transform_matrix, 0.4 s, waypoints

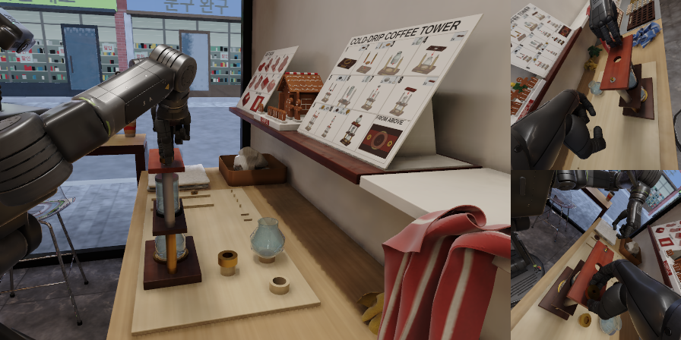R 436 -13 1093, 0 -1 -100, -28 96 -1, 22, tips 13 28 124, 24 66 126, 6 64 125, -10 41 61, -21 40 55. L 362 252 1094, 0 0 -100, -82 57 0, 11, tips 17 -28 107, 17 -65 108, 7 -43 74, -10 -40 66, -22 -39 59. Base. Camera 642 -770 1281, 0 96 -27, 100 1 2
right matrix: -0.960 -0.282 0.000 0.436 -0.282 0.959 -0.009 -0.013 0.002 -0.009 -1.000 1.093; gripper: 0.022; thumb: 0.013 0.028 0.124; index: 0.024 0.066 0.126; middle: 0.006 0.064 0.125; ring: -0.010 0.041 0.061; little: -0.021 0.040 0.055
left matrix: -0.574 -0.819 -0.001 0.362 -0.819 0.574 0.001 0.252 0.000 0.001 -1.000 1.094; gripper: 0.011; thumb: 0.017 -0.028 0.107; index: 0.017 -0.065 0.108; middle: 0.007 -0.043 0.074; ring: -0.010 -0.040 0.066; little: -0.022 -0.039 0.059
base: 0.000 0.000 0.000

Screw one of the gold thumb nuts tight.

right matrix: -0.826 0.564 0.000 0.436 0.564 0.826 -0.003 -0.013 -0.001 -0.002 -1.000 1.093; gripper: 0.007; thumb: 0.017 0.039 0.121; index: 0.023 0.060 0.124; middle: 0.006 0.059 0.123; ring: -0.010 0.041 0.057; little: -0.021 0.041 0.052
left matrix: -0.573 -0.819 -0.002 0.363 -0.819 0.573 0.000 0.253 0.001 0.002 -1.000 1.093; thumb: 0.017 -0.028 0.106; little: -0.021 -0.039 0.059
